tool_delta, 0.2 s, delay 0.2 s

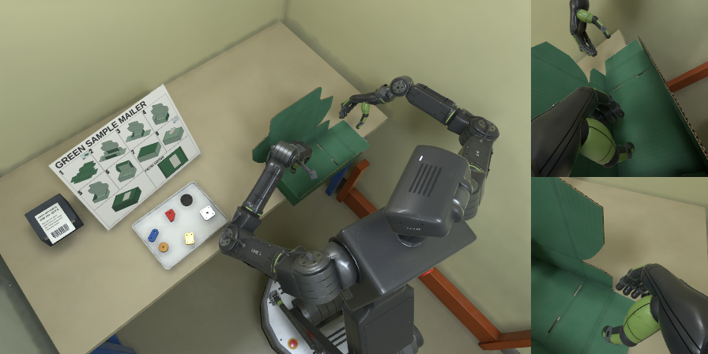R 421 1185 838, -25 85 -47, -70 18 69, 60, tips 15 9 124, 21 84 125, 4 84 126, -13 85 121, -27 87 109. L 219 1192 641, -1 100 0, -65 -1 -76, 41, tips 15 -19 124, 21 -75 125, 4 -74 125, -12 -75 121, -28 -77 109. Base. Camera 1280, 8 89 44, 100 -8 0

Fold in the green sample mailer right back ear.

R500547523500500500501t500500500i500500500m500500500r500500500l500500500 L502494560500500500517t500509500i500491500m500491500r500491500l500491500 B500500500
